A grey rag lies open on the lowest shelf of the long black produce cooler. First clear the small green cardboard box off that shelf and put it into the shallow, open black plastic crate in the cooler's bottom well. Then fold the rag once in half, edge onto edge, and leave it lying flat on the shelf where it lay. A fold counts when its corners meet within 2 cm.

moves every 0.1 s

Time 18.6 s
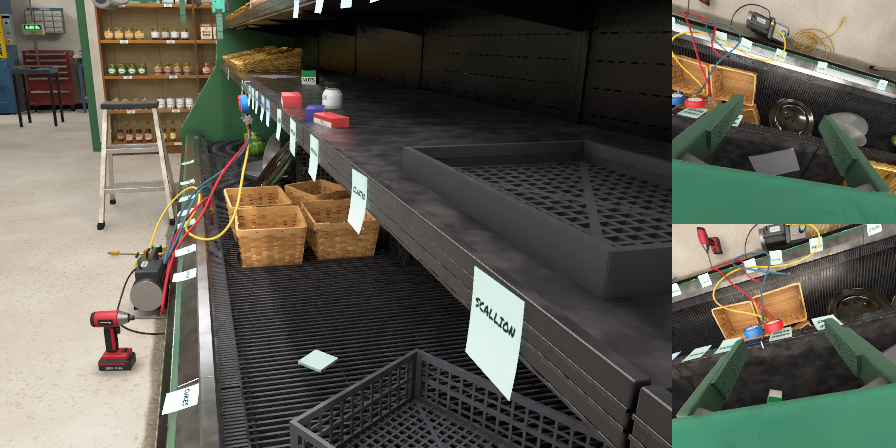C518 R384502874500600500477500597104e298459839 L333485935500600500477500597104e246458946

hold
R502498497498492497500e498504500 L503500510501499498500e500499500
R506495492494480493500 L509499524502498494500
R509493489491471490500 L512498535502496491500
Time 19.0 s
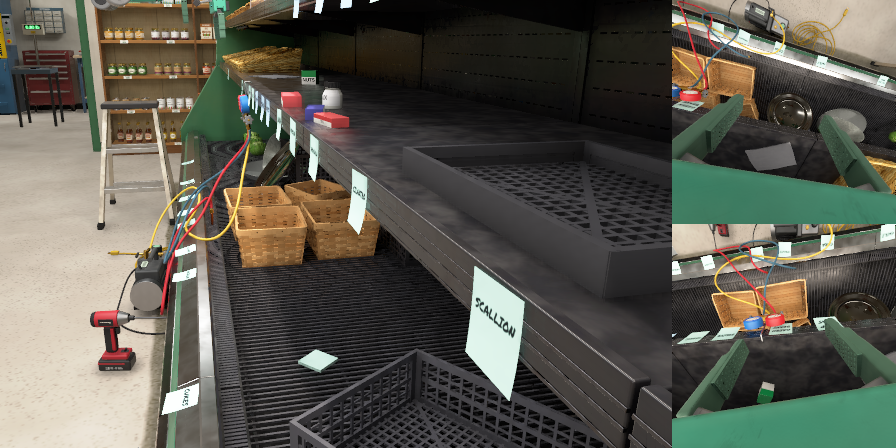C518 R385500872507600495460507592104e297460838 L335484941506600502476500597104e246459946

R511491489490468488500 L513498538503496491500
R511491489490467488500 L513498539503496491500
R511491490490467488500 L513498539504496491500
R511490490490467488500 L514498539504496490500
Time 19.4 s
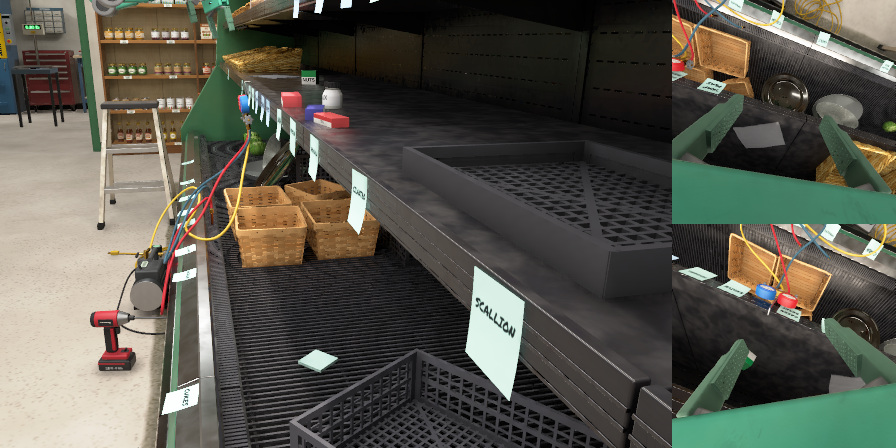C518 R390497867527596490426528562104e290461836 L341484957518598506470500595104e246465945

R510491491489469489500 L514498538503497491500
R511490490488469489500 L514498539503496491500
R511491491488469490500 L513497539504496491500
R510490491487469491500 L510498529503497493500
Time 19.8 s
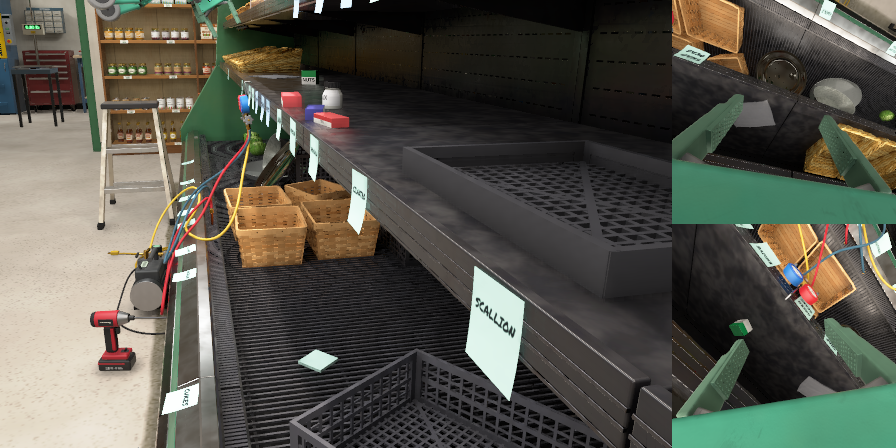C518 R394493863546588491413547518104e283463833 L347483973530595511465500594104e249471945

R509490491485470491500 L505499514
R509490491484471491500e486507494 Le501505500
R509491491483471492500e487505494
R509490491482473492500e488503495
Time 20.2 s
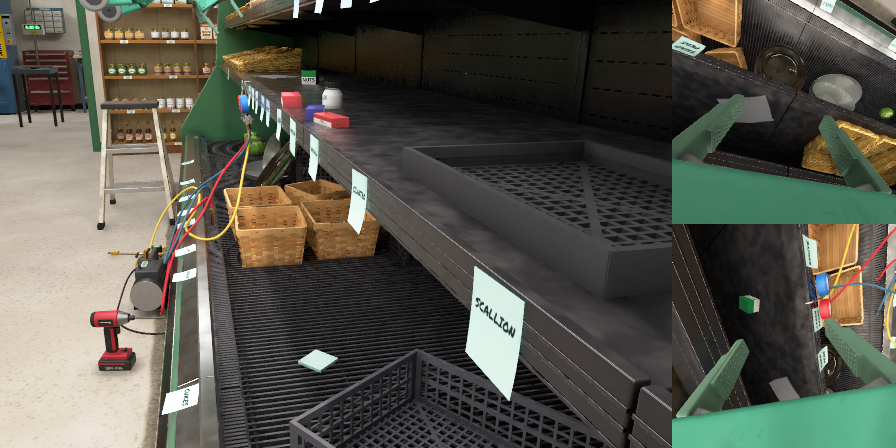C518 R398489860559580493422555470104e277465830 L347483975531594512464500593104e250472945

R509490491481473492500
R508490491479473492500
R509489490477474492500
R509490490477475492500
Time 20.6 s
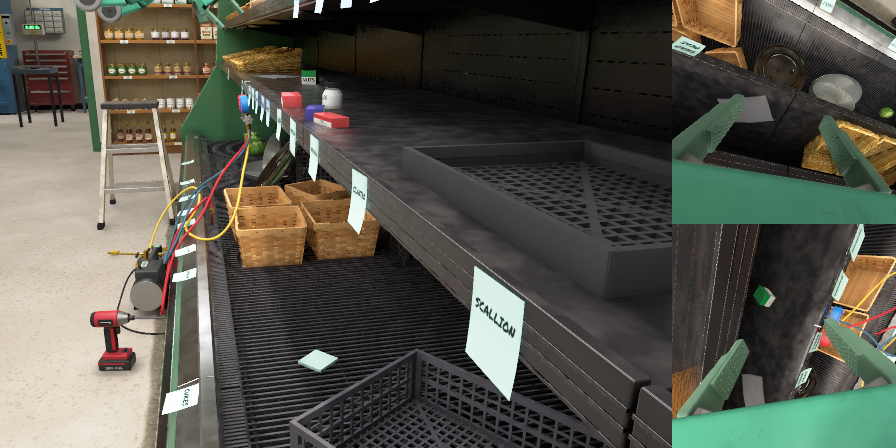C518 R401484856570571494447546429104e272465828 L347483975531594512464500593104e250472945

R508490491476475492500
R508489491475475492500
R508489491475476492500
R508489492476476492500
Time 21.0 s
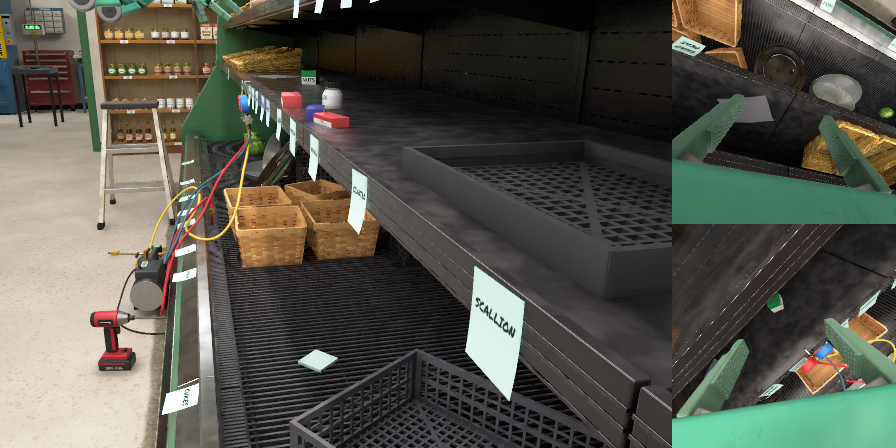C518 R405480852579561497481520404104e268465827 L347483975531594512464500593104e250472945

R508490492476476492500
R506492494482482494500
R503496496491491497500
hold
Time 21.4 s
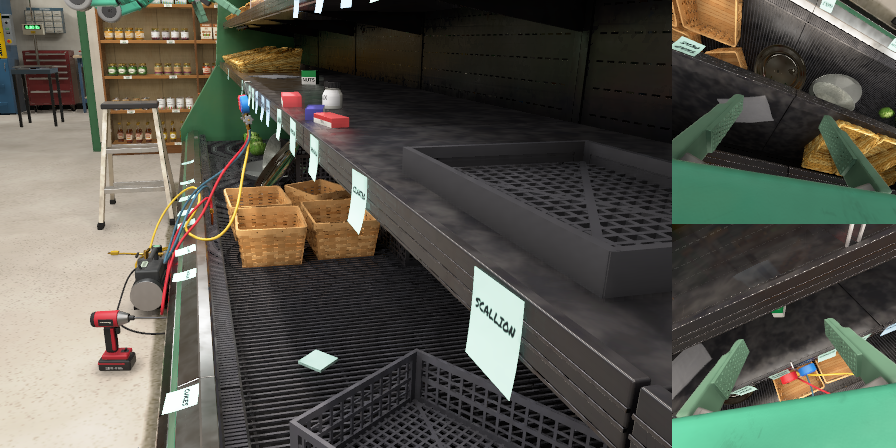C518 R407477850583556502503500400104e265465827 L347483975531594512464500593104e250472945

R500500500
hold
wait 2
R500503500e500503500 L500503500e499504500
R500509500e500509500 L500508500e499509500
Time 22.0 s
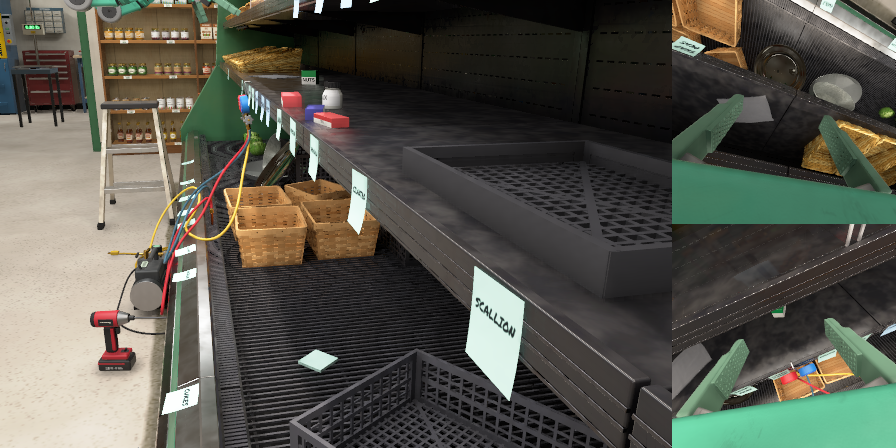C518 R407478850583556502502500400104e265465827 L347483975531594512464500593104e250472945

R500515500e500515500 L500515500e499515500
R500519500e500520500 L500520500e499520500
R500524500e499523500 L500525500e498524499
R500529500e499525500 L500528500e497526499
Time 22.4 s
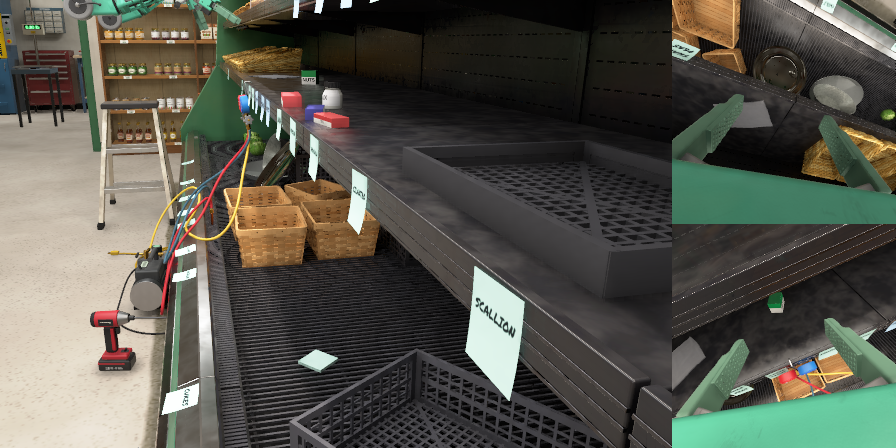C518 R407487850583556502502500400104e265473827 L347492975531594512465500594104e249480945

R500528500e499524500 L500527500e498526499
R500525500e499524500 L500525500e499526500
R500523500e500524500 L500524500e499525500
R500523500e500524500 L500523500e499524500
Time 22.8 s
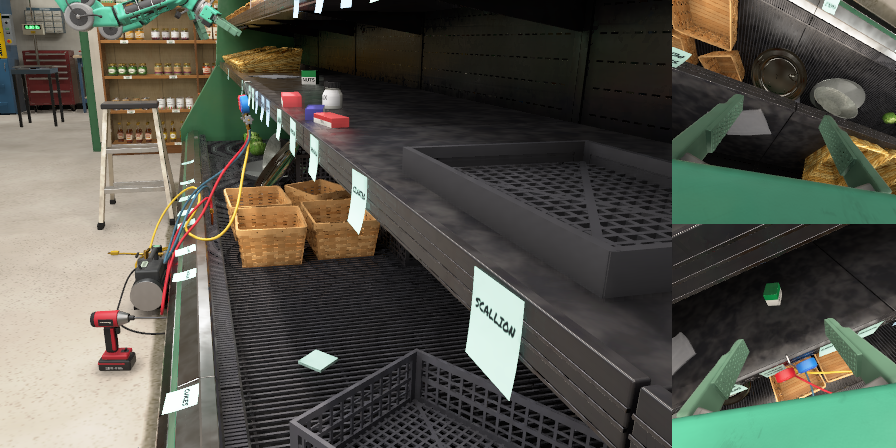C518 R406498850583556502502500400104e264483827 L347503975531594512464500593104e249490945

R500522500e500523500 L500522500e499523500
R500523500e500523500 L500523500e499524500
R500522500e500523500 L500523500e499524500
R500524500e500524500 L500524500e499524500
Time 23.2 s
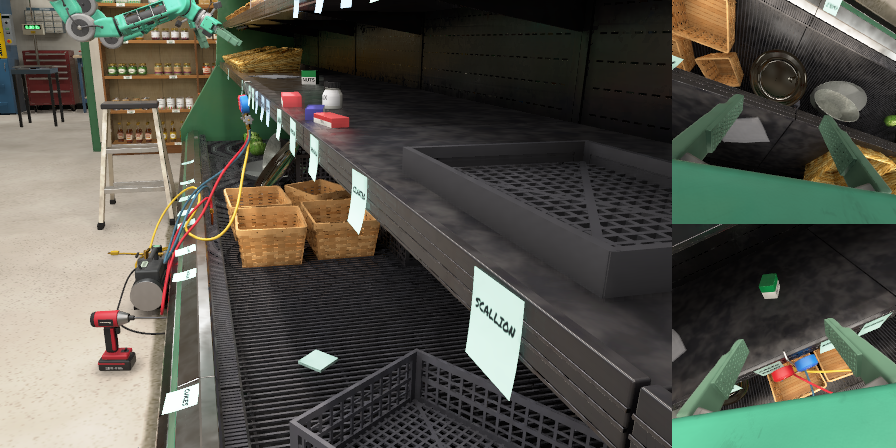C518 R406507850583556502502500400104e264492827 L347512975532594512464500593104e249500945

R500524500e500524500 L500523500e499524500
R500523500e500523500 L500523500e499524500
R500523500e500523500 L500523500e499524500
R500523500e500523500 L500523500e499523500
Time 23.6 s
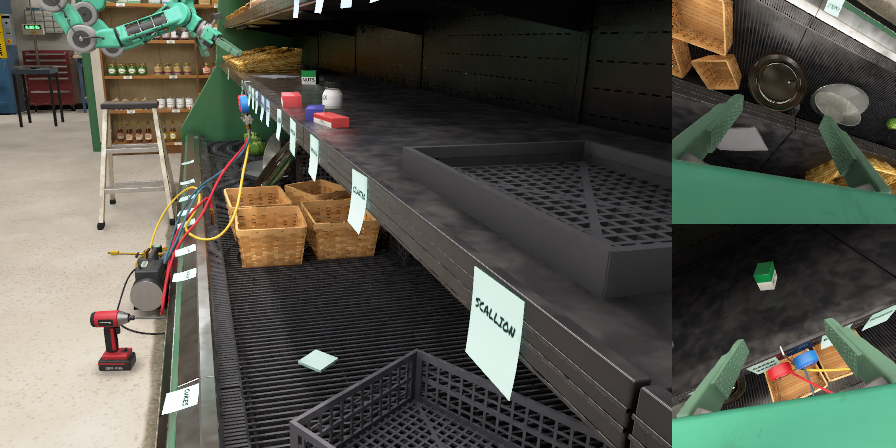C518 R406517850583556502502500400104e264502827 L347522974531594512464500593104e249510945

R500522500e500523500 L500522500e499523500
R500521500e500522500 L500522500e500523500
R500519500e501522500 L500519500e500522500
R500515500e501520500 L500514500e501519500
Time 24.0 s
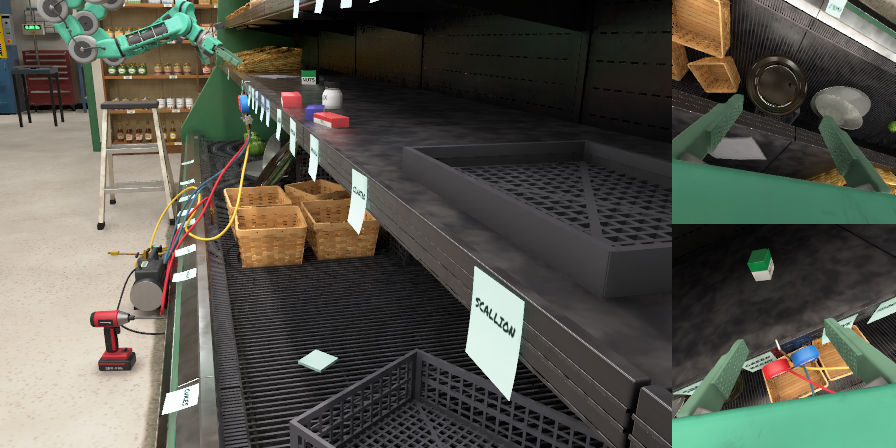C518 R406525850583556502502500400104e265511827 L347530974532594512465500593104e249519945

R501508500e501513500 L500508500e501512500
hold
R500501500
hold
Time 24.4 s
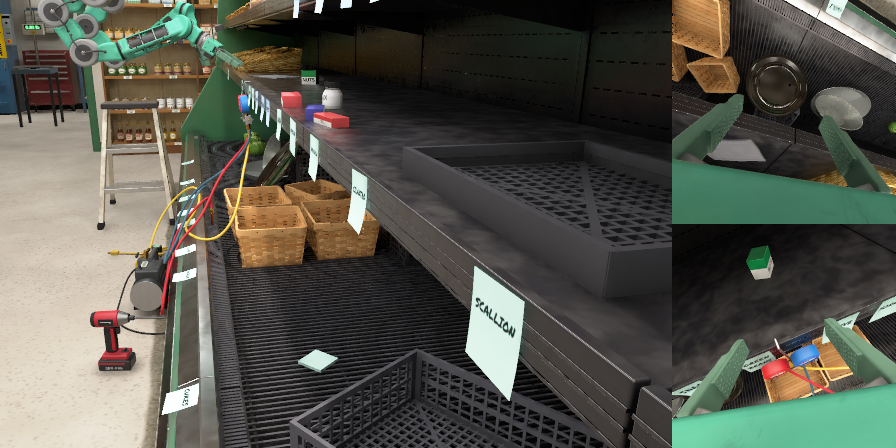C518 R407527850583556502502500400104e265514827 L347532974531594512464500593104e250522945

hold
R500500500
R508500502499501499500
R527501508499504497500
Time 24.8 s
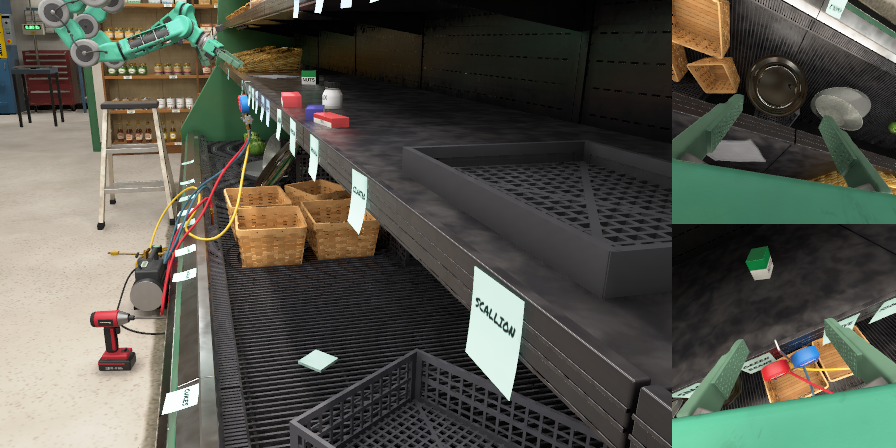C518 R409527850583555501501499400104e266515828 L347532974531594512464500593104e250521945

R544502513500507496500
R553501516500508496500
R552501516499508496500
R551502516499507495500 L500501500
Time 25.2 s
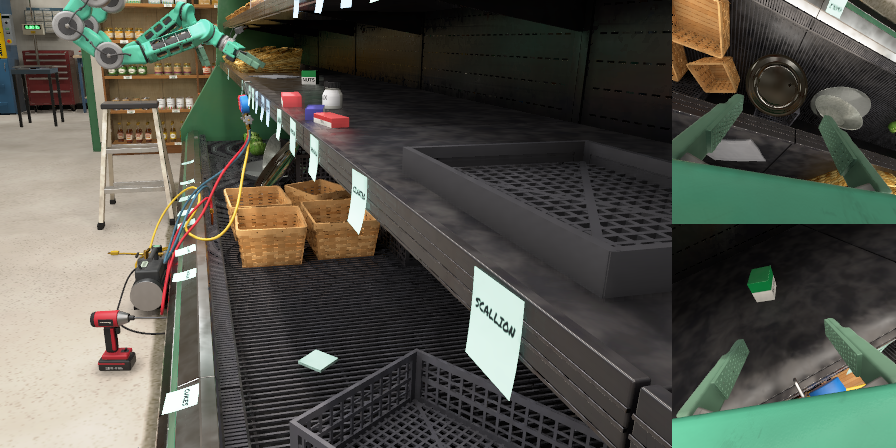C518 R427527856586551492492499400104e285517833 L347532974531594512464500593104e250522945

R552502516499507495500
R552501516500508495500
R552501516500508495500
R551502516499507495500
